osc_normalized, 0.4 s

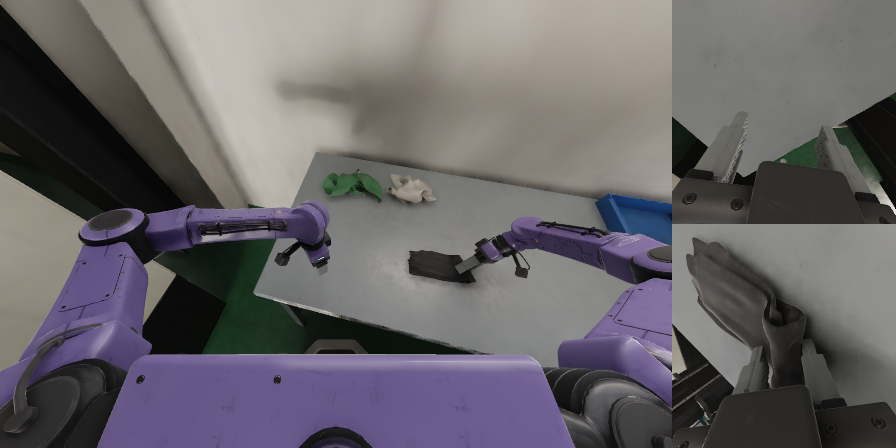R 401 -428 827, -21 58 -79, 26 -74 -62, 35. L 387 60 927, 0 0 -100, -87 -49 0, 70. Base. Head 0 57. Camera 119 1 1542, 54 0 -84, 0 -100 0

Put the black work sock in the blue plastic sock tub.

[0.039, -0.106, 0.147, 0.000, 0.000, 0.000, -0.05, 0.000, 0.000, 0.000, 0.000, 0.000, 0.000, -0.49, 0.000, 0.000, 0.000, 0.000, 0.000]
